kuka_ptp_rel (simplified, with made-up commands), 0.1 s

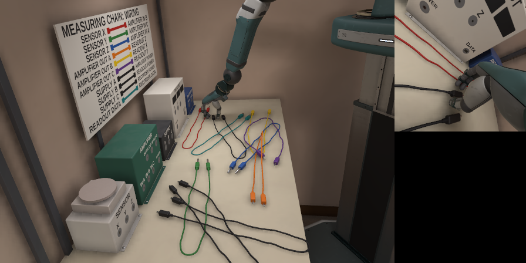R joints 62 85 74 -18 -16, 351 -545 16, -13 -12 -99, 65 -76 1, 31, tips 15 24 124, 23 70 125, 7 70 125. Torso joints 848. Base. Camera 843 630 567, -30 -85 -44, -92 37 -9

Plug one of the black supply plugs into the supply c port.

SET_index({index_x 0.0, index_y -1.6, index_z 0.0})
